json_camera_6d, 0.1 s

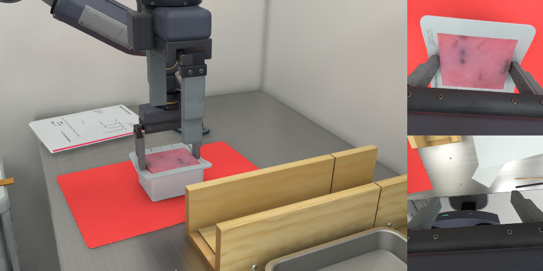R -35 -27 523, -1 91 41, 37 38 -85, 110. L -71 47 960, 0 91 41, -91 17 -38, 110. Camera 1385, 1 -91 -41
{"right": {"position": [-0.035, -0.027, 0.523], "rotation": [0.928, -0.144, 0.345, 0.374, 0.382, -0.845], "gripper": 0.110}, "left": {"position": [-0.071, 0.047, 0.960], "rotation": [0.417, 0.376, -0.828, -0.909, 0.169, -0.381], "gripper": 0.110}}

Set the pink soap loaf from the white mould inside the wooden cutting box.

{"right": {"position": [-0.034, -0.027, 0.524], "rotation": [0.928, -0.144, 0.345, 0.374, 0.381, -0.846], "gripper": 0.110}, "left": {"position": [-0.073, 0.064, 0.967], "rotation": [0.416, 0.376, -0.828, -0.909, 0.166, -0.382], "gripper": 0.110}}
